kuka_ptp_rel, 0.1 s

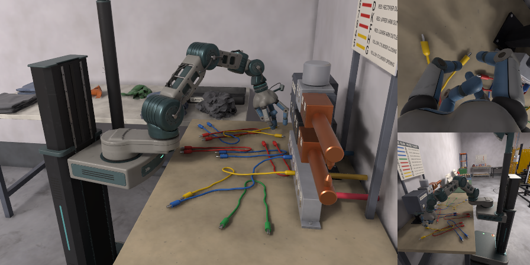R joints -15 -52 43 72 34 52 129, 542 453 59, 37 -1 -93, -4 -100 0, 17, tips 0 -18 158, 49 0 157, 0 17 157, 23 0 98. Torso joints 555. Base. Camera 758 -962 601, -35 86 -38, 93 36 -2

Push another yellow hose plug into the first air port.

PTP_REL {A1 -0.12, A2 0.28, A3 0.22, A4 -0.35, A5 -0.26, A6 0.29, A7 -0.02}
GRIP(16.6)
